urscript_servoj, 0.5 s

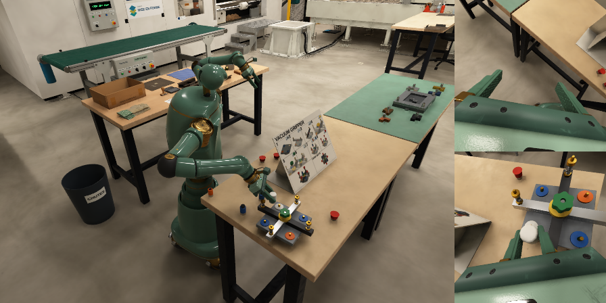R joints 81 109 -79 131 -133 53 31, 432 -485 101, 67 -10 -74, -14 -99 0, 31. L joints 71 123 -36 129 -85 74 -13, 369 435 277, 61 -10 -79, -17 -99 0, 110. Torso joints 257. Base. Camera 346 -1427 953, -9 83 -55, 100 8 -5
servoj([1.4065, 1.9065, -1.3707, 2.2852, -2.3221, 0.9213, 0.5401]) # right
rq_move(183) # right
servoj([1.2461, 2.1443, -0.6247, 2.2495, -1.4832, 1.2981, -0.2342]) # left
rq_move(0) # left
set_torso([0.257])
set_base([0.000, 0.000, 0.0000])

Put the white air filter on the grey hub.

servoj([1.3942, 1.8204, -1.3509, 2.2075, -2.3332, 0.9411, 0.5327]) # right
rq_move(255) # right
set_base([0.000, 0.000, -0.0001])
